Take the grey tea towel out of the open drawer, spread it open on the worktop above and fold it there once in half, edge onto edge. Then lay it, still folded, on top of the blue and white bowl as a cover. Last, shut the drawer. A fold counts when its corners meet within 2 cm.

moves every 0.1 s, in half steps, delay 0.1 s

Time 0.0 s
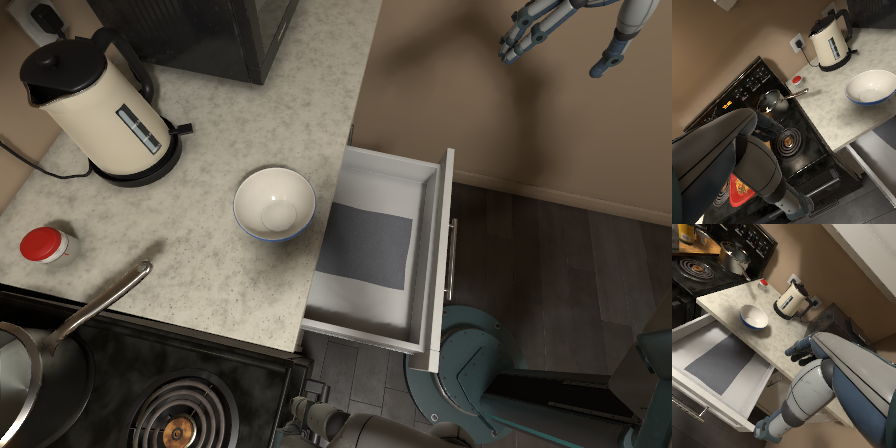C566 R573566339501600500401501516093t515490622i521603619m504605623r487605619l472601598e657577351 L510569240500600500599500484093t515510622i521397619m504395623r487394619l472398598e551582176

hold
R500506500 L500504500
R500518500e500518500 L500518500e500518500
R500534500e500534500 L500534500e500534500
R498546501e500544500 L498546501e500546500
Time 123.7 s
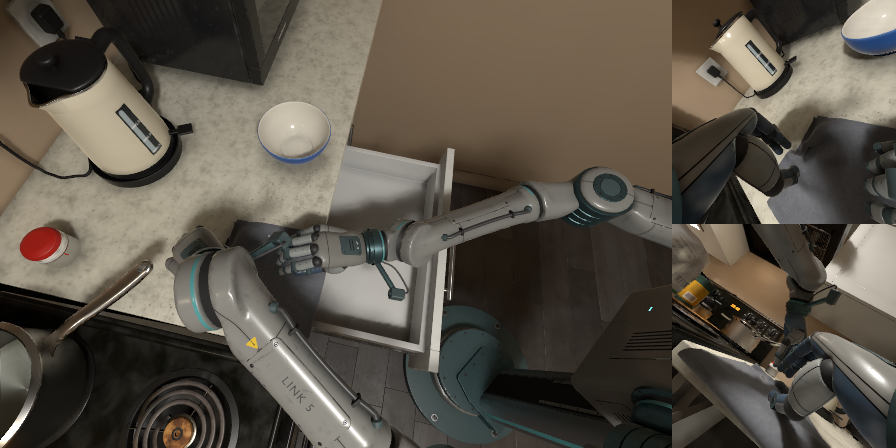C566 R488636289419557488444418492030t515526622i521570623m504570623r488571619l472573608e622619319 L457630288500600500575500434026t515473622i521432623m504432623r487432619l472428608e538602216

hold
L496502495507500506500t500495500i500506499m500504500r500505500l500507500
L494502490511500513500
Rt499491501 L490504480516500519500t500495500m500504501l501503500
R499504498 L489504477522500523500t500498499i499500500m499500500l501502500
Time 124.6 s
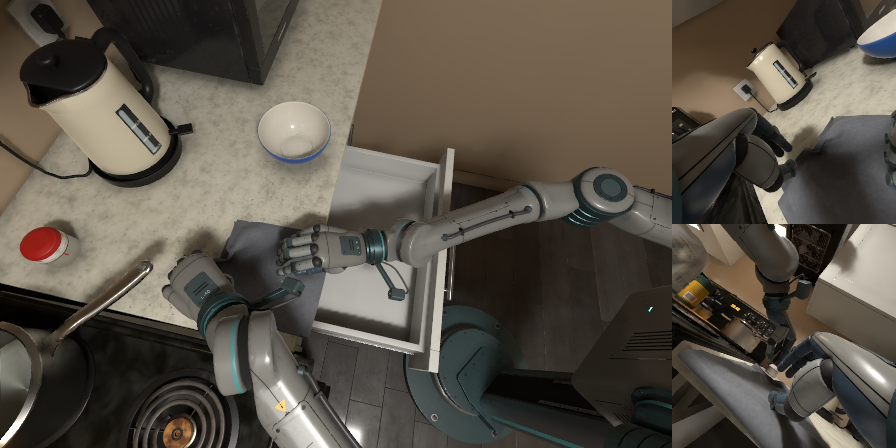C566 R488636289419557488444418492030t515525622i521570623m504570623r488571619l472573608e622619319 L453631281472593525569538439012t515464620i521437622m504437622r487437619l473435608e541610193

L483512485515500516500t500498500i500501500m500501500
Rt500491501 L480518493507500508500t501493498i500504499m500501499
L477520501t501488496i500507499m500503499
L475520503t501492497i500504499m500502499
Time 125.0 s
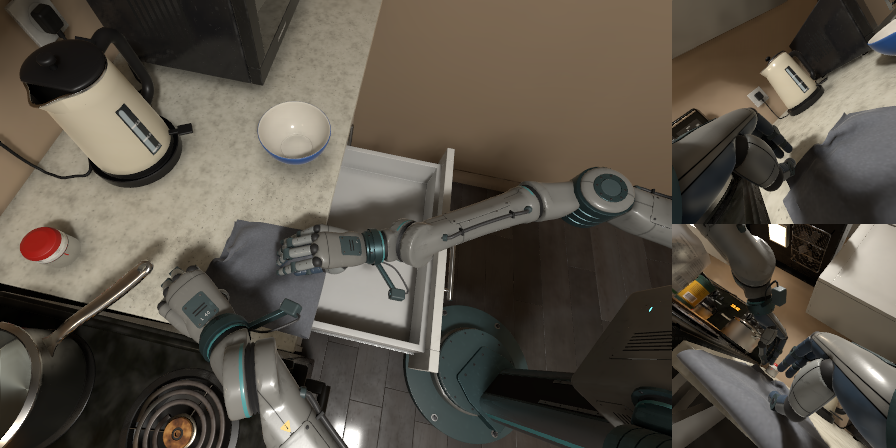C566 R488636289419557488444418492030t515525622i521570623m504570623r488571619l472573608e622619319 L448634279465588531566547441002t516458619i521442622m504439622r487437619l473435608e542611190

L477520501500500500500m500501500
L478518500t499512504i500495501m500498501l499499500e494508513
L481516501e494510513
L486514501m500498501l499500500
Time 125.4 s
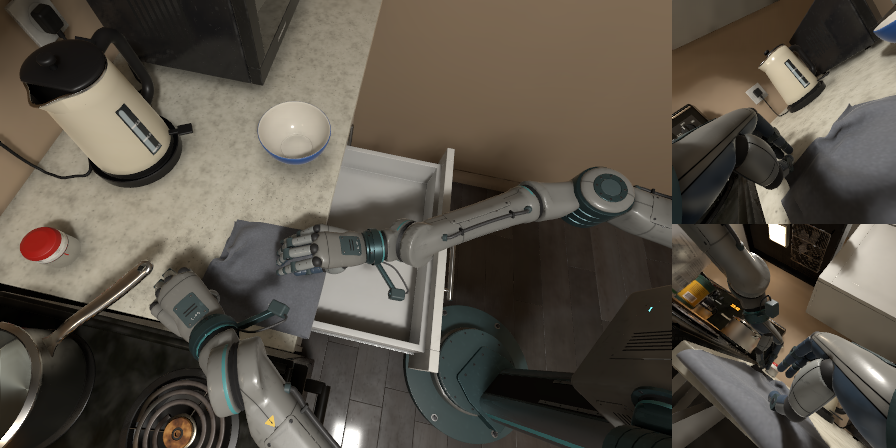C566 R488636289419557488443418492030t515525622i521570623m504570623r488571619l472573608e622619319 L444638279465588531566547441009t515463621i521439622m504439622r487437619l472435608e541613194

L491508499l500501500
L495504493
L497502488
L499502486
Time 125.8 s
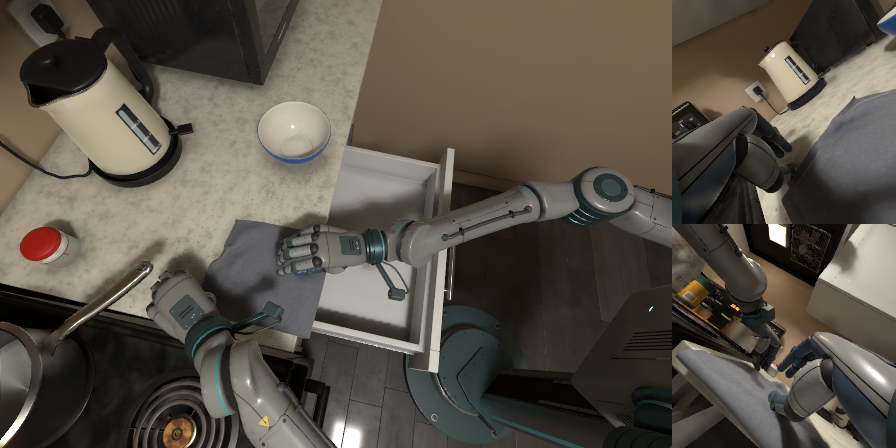C566 R488636289419557488444418492030t515525622i521570623m504570623r488571619l472573608e622619319 L443639278465588531566547441013t515466622i521438623m504438623r487437619l472436608e541613194

L499500487
L499500487
L498502490
L500500494
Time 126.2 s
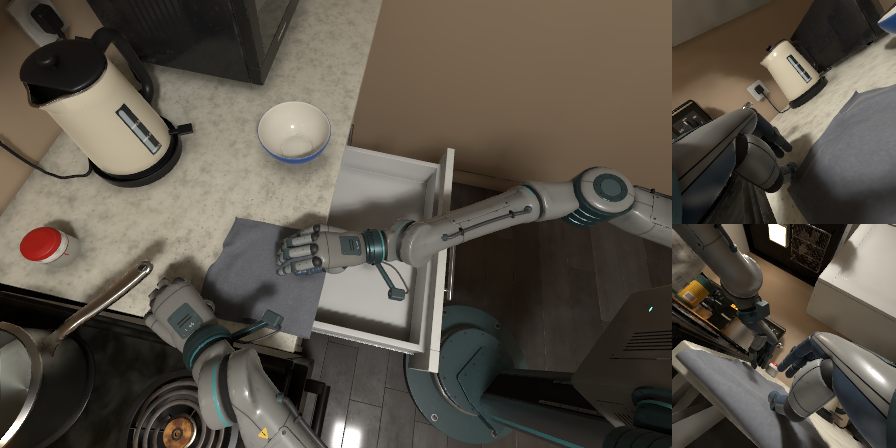C566 R488636289419557488444418492030t515525622i521570623m504570623r488571619l472573608e622619319 L443639276465588531566547441014t515467622i521438623m504438623r487437619l472436608e541613192

L499496498
L498490501
L499476503
L503466507
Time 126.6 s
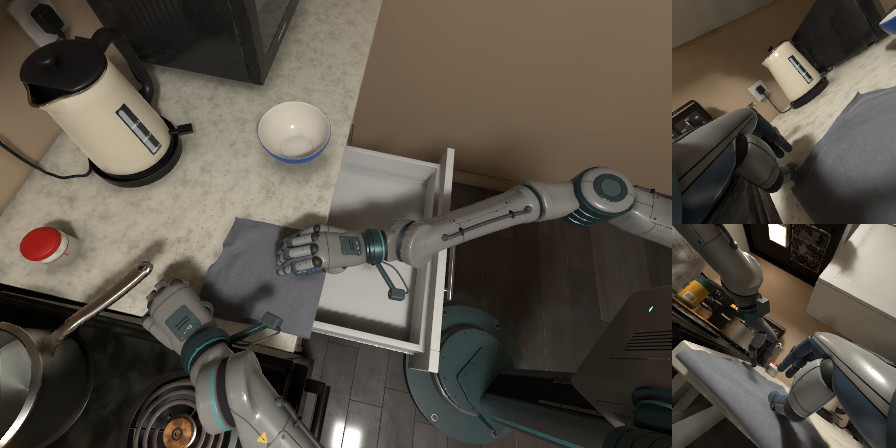C566 R488636289419557488443418492030t515525622i521570623m504570623r488571619l472573608e622619319 L443636275465588531566547441014t515467622i521438623m504438623r487437619l472436608e542612192

L511468523
L520476539
L522484539
L519490531
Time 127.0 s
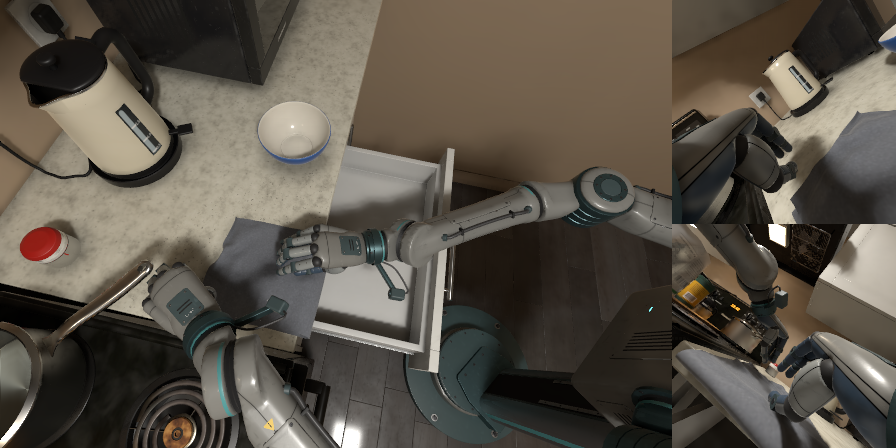C566 R488636289419557488444418492030t515525622i521570623m504570623r488571619l472573608e622619319 L447630282465588531566547441014t515467622i521438623m504438623r487437619l472436608e541611194

L509496518
hold
hold
hold
R500500500 L501502497499498498500t500510500i500490500m500490500r500491500l500490500
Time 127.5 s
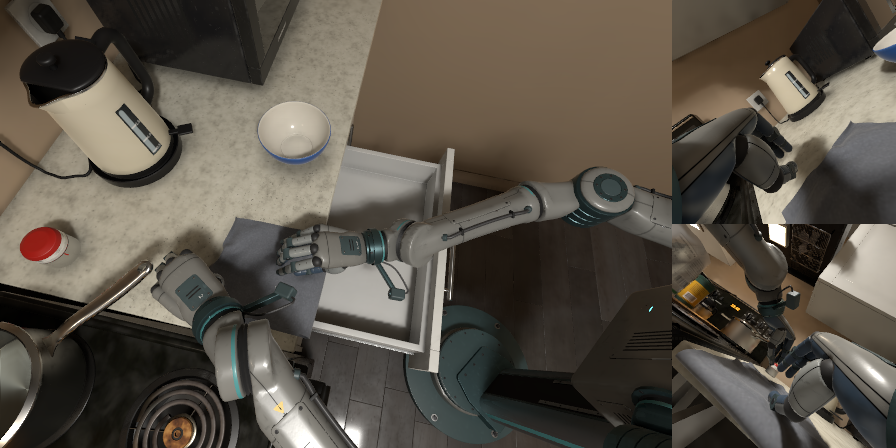C566 R488636289419557488443418492030t515525622i521570623m504570623r488571619l472573608e622619319 L448630284465588531566547441014t515467622i521438623m504438623r487437619l472436608e541610195

R500496500 L503502497497496497500t500522500i500480500m500481500r501483500l498480498
R501488502 L509500496495492493500t500525500i500475499m500476500r501477500l500480497
R503482501t500494501 L513500495494490490500t500518500i500482499m500482500r500482500l501488497
R508478503499500498500t500498500e505480513 L515500490493486488500r500489500l501492497
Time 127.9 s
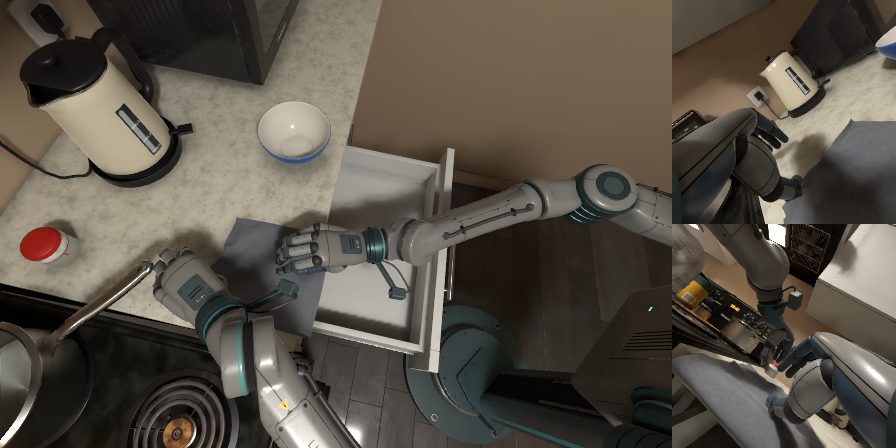C566 R488634289419557488443418492038t515517623i521570623m504570623r488571619l472573608e622616320 L450630283468591526571542444063t515492622i521413623m504414623r488414620l472415605e541610194

R514482507499502498500t500506499 L518500486493482488500l500495498
R524488512500504496500t500507499 L521502483494480485500l500498499
R533494513502504495500t500506499 L523502482495478483500l501500500
R538500515501506493500 L526504479496476480500
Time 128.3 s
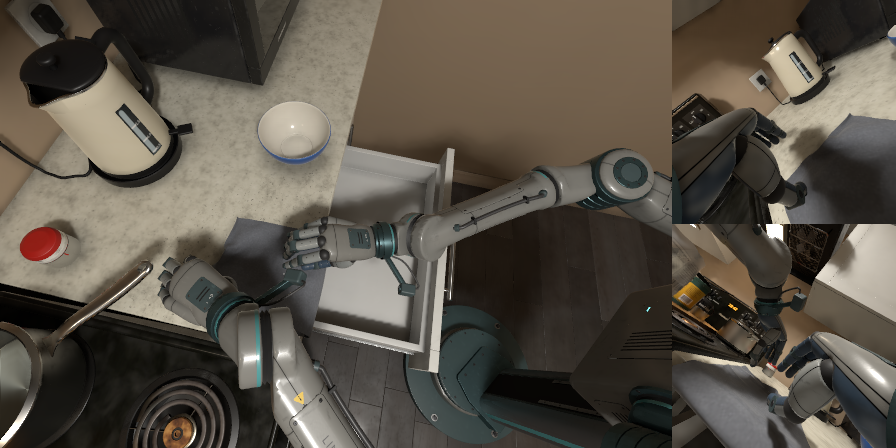C566 R493631291420559490441420493032t515523622i521570623m504570623r488571619l472573608e626608325 L454630279474595518583531454069t515494622i521410623m504410623r488409620l472411604e541609193

R539502517501506491500 L526502479496476480500
R539502517501506491500t500501500 L525504477496476480500
R539502517501506493500 L524504480497476482500
R538502515500506494500 L524504480497476482500
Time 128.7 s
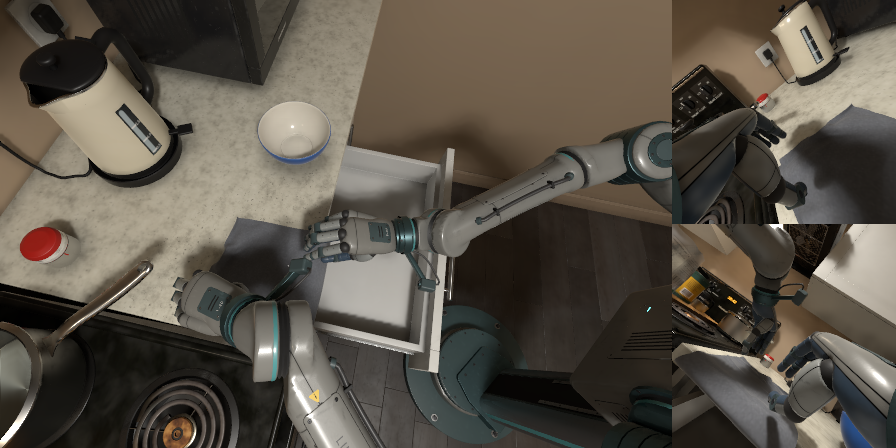C566 R502631295423564494436423495030t515525622i521570623m504570623r488571619l472573608e631597330 L460631274485598513594518471069t515495622i521410623m504410623r488409620l473411604e542608192

R538502515500506494500 L524506480497478482500
R535504512502504495500 L519508482498480484500
R530506510500502496500 L512510487499482486500
R527510509 L508510493498486490500
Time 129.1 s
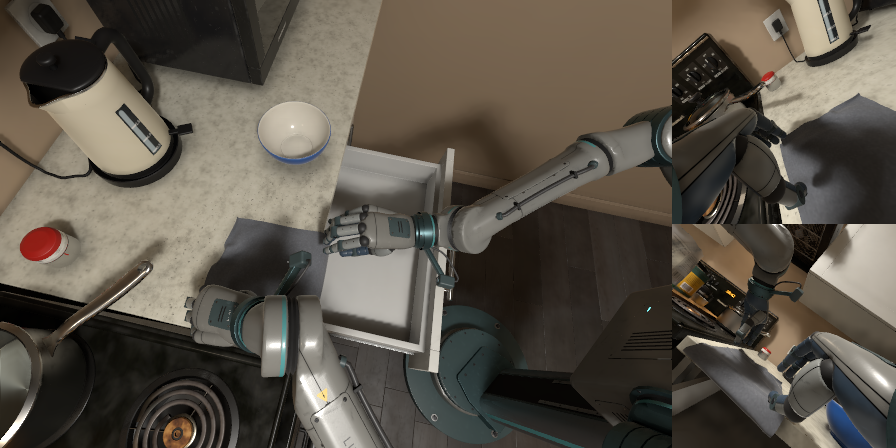C566 R510632297425566497434425497030t515525622i521570623m504570623r488570619l472573608e636591334 L465633270495599511599506486069t515495622i521410623m504410623r488409620l473411604e542607193

R525510507e517502521 L507512495500488494500
R522510506 L507514497500490494500e497508503
R520508507 L505514496500490494500e499508503
R515508505 L503512497500492496500
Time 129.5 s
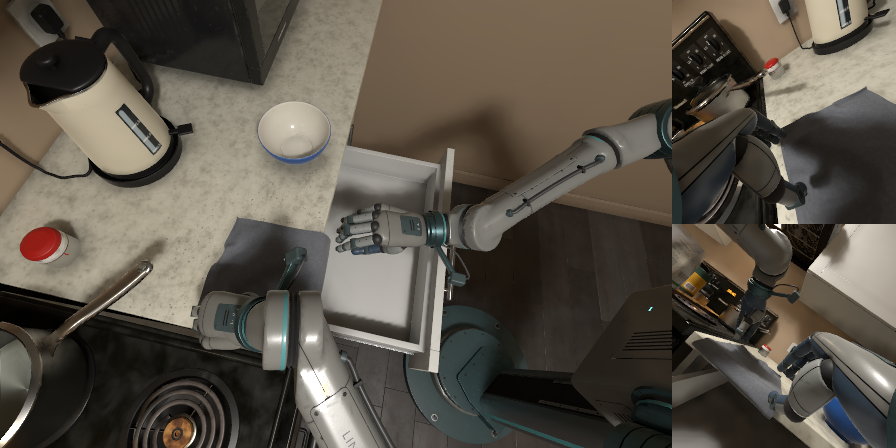C566 R515634299426567497433426498030t515525622i521570623m504570623r488570619l472573608e640592338 L467636269499599510600501495069t515495622i521410623m504410623r488409620l473411604e541608193

R510506503 L501504497501494497500
hold
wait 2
L502502499
L502506499503500501500
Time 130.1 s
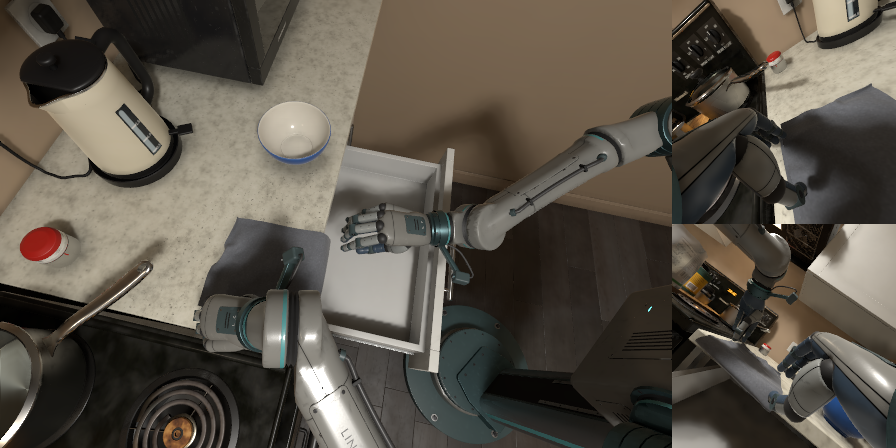C566 R516635300426567497433426498030t515525622i521570623m504570623r488570619l472573608e641592338 L467636269500599511600500497069t515495622i521410623m504410623r488409620l473411604e541608193

L502508499507500501500
L504510499508500503500
L502512499505500502500
L500514500
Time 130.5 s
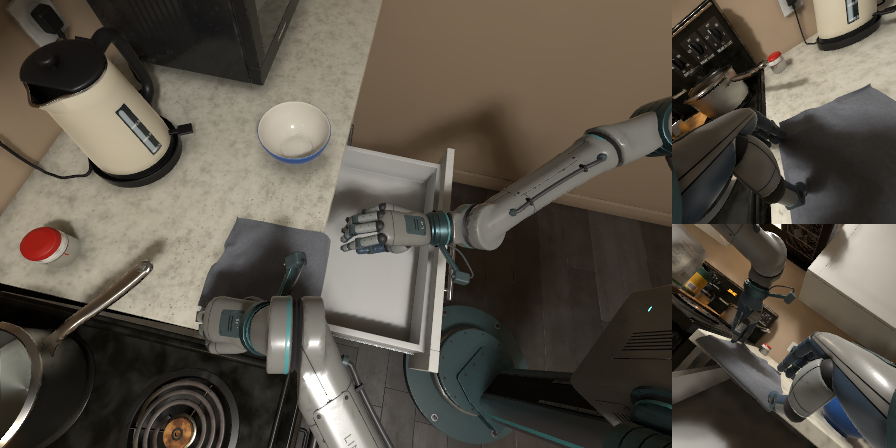C566 R516635300426567497433426497030t515525622i521570623m504570623r488570619l472573608e641592338 L467638268498599515600502497069t515495622i521410623m504410623r488409620l473411604e542609190

L500514500502500499500
L500510500
L502506499
R500500500 L500506500t500501500
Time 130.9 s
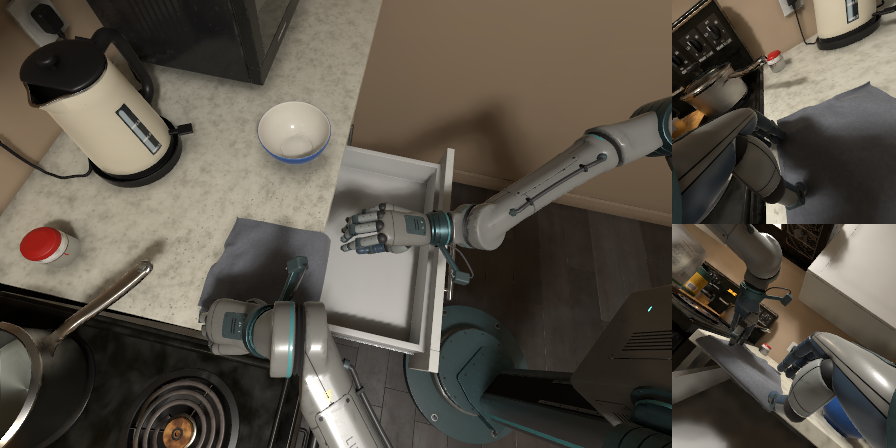C566 R516635300426567497433426497030t515525622i521570623m504570623r488570619l472573608e641592338 L467640269499599516600502497069t515494622i521410623m504410623r488409620l473411604e543609190

hold
hold
Lt499506500l499498500
Lt498508501
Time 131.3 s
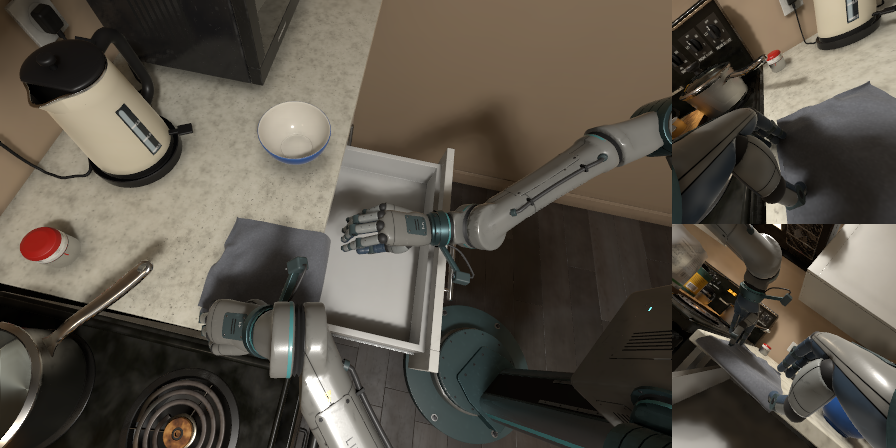C566 R516635300426567497433426497030t515525622i521570623m504570623r488570619l472573608e641592338 L467640269499599516600502497070t515495622i521410623m504410623r488409620l473410604e543609190

Lt498508500
L500506500t498508500
Lt498508499
hold
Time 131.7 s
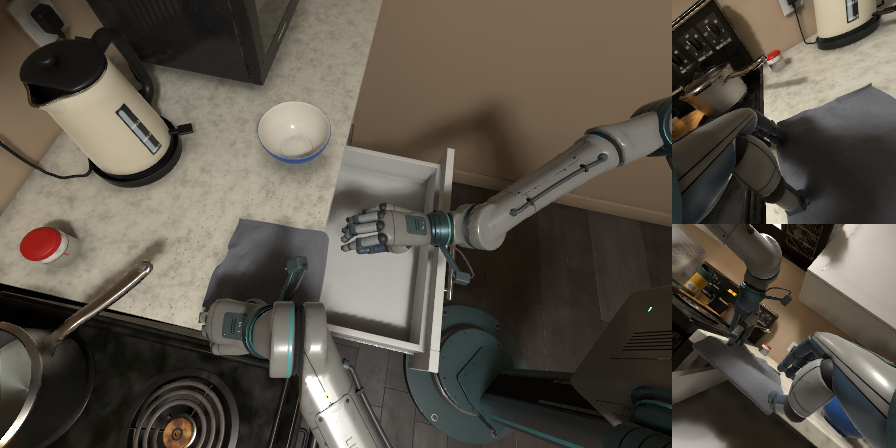C566 R516635300426567497433426497030t515525622i521570623m504570623r488570619l472573608e641592338 L467640269499599516600502497080t514505622i521410623m504410623r488409620l472409603e543609190

hold
hold
hold
L500494500
L500484500499502503500
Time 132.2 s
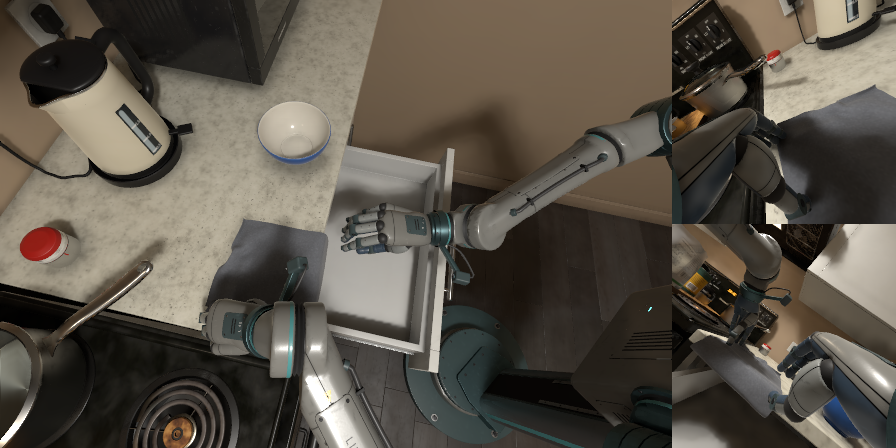C566 R516635300426567497433426497030t515525622i521570623m504570623r488570619l472573608e641592338 L467639269499599516600502497083t513508622i521410623m504410623r488409620l472409603e543609190

L496472506498506505500
L493466514497512510500
L488468524497520514500
L484476530497526519500
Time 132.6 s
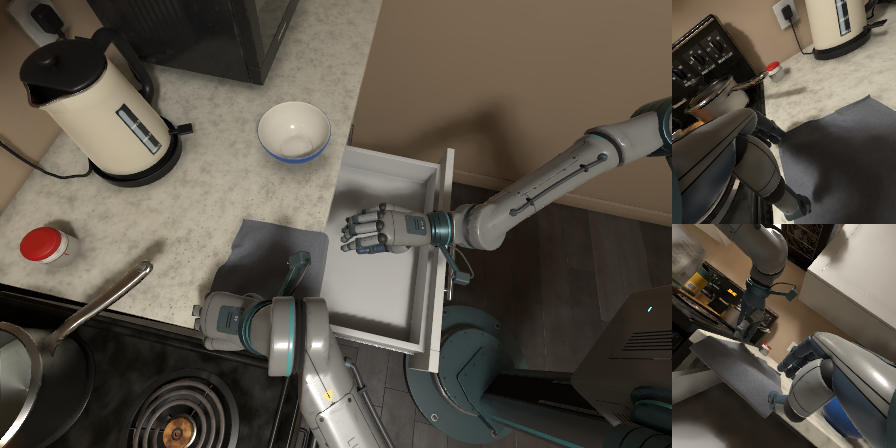C566 R516635300426567497433426497030t515525622i521570623m504570623r488570619l472573608e641592338 L466634271495599514599507491083t513508622i521410623m504410623r488409620l472409603e542608191

L482482531496528521500
L481486529498530522500
L480490525503528523500
L479496523504528522500
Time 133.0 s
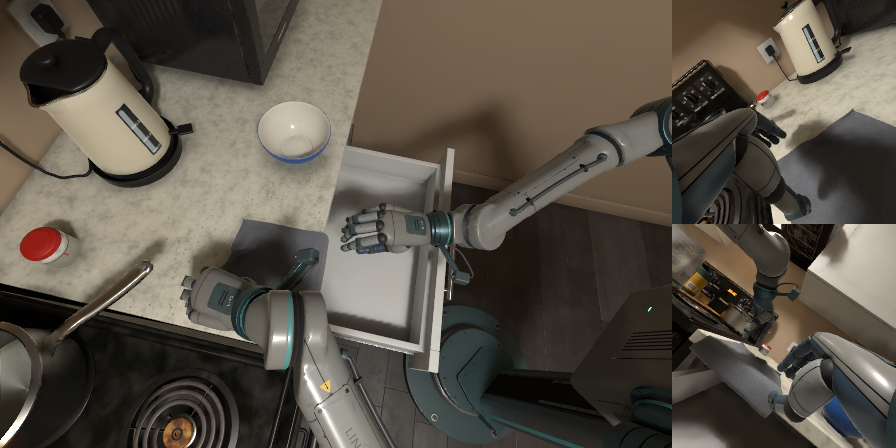C566 R516635300426567497433426497030t515525622i521570623m504570623r488570619l472573608e641592338 L461630278481597515591523467083t513508622i521410623m504410623r488409620l472409603e542608193

L479498523506528521500
L479498523507528523500
L478500522507528523500
L480500521506528521500
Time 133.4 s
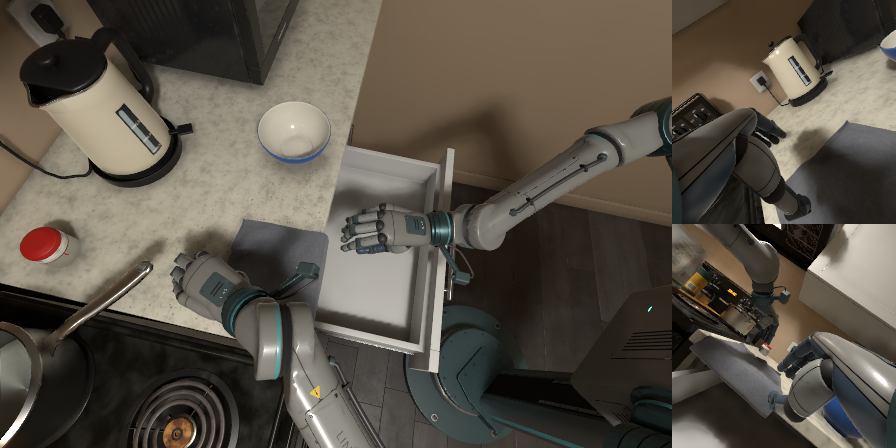C566 R516635300426567497433426497030t515525622i521570623m504570623r488571619l472573608e641592338 L456629284470592524577539449083t513508622i521410623m504410623r488409620l472409603e542609192

L485500517507522517500
L488500513504516511500
L491498506503508507500
hold
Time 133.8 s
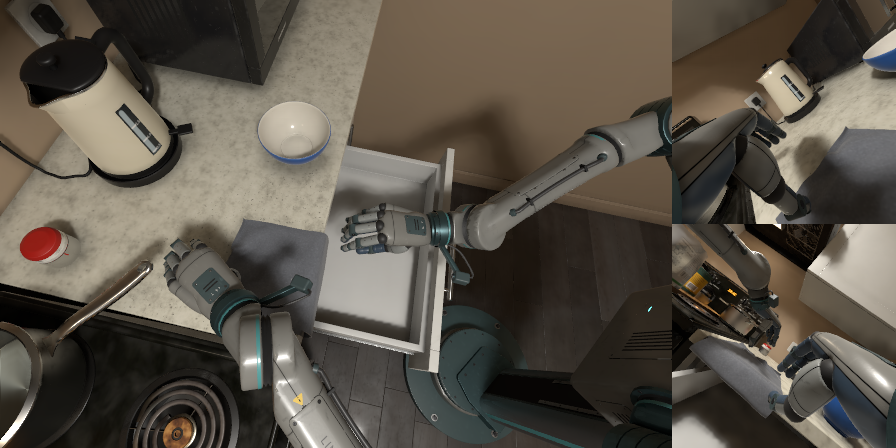C566 R516635300426567497433426498030t515525622i521570623m504570623r488570619l472573608e641592338 L453629287465588531566547441083t513508622i521410623m504410623r488409620l472409603e541610193

hold
hold
hold
L501502502496506500500t502493500
L501500502490512502500t502487500
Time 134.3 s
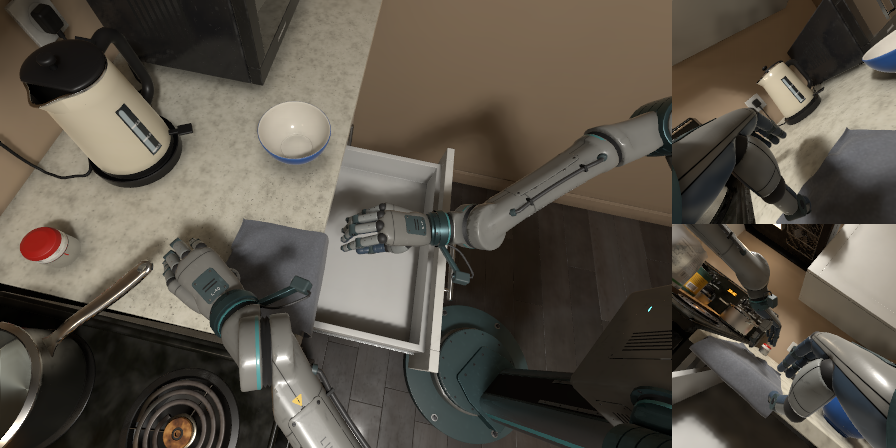C566 R516635300426567497433426497030t515525622i521570623m504570623r488571619l472573608e641592338 L453629287465589531565546440081t513507622i521410623m504410623r488409620l472409603e541610193

L501498504486520503500t502497501i500501500
L503500507482526503500t501496501i500504501m500502500
L503500507480528504500t500498500i500501500m500501500
L503498507480528504500t500491500i500502500m500502500
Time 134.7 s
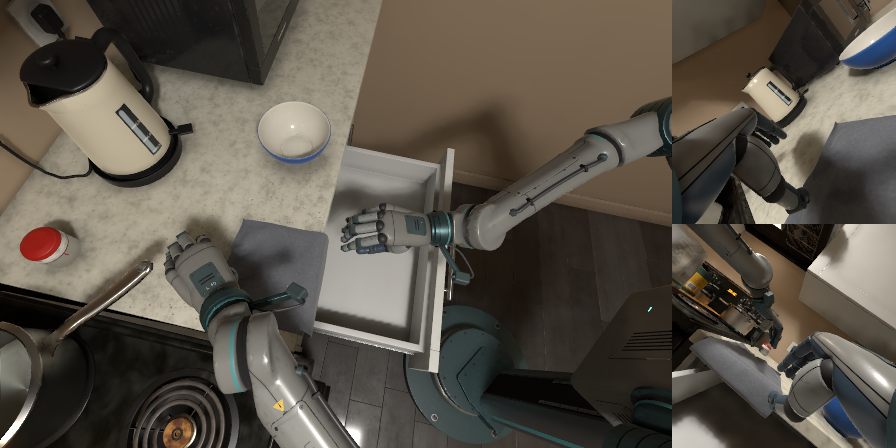C566 R516635300426567497433426498030t515525622i521570623m504570623r488570619l472573608e641592338 L454629288468591525551539424072t515499623i521412623m504411623r488409620l472409603e540609197

L505500507480530504500t500496500i500498500m500499500
L505500507480530504500t500499500e489500537
L502500506482528503500m500498500
L503502507480528504500i500499500
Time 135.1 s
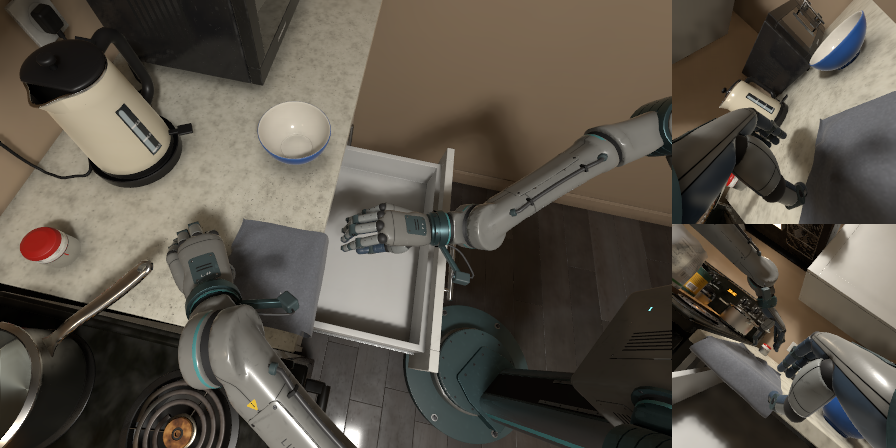C566 R516635300426567497433426497030t515525622i521570623m504570623r488571619l472573608e641591338 L455629289471594518532528409069t515495622i521411623m504410623r488409620l472409603e538608204

L503500507480528504500
L505500507480528504500
L505504507481528506500
L505506507481528507500
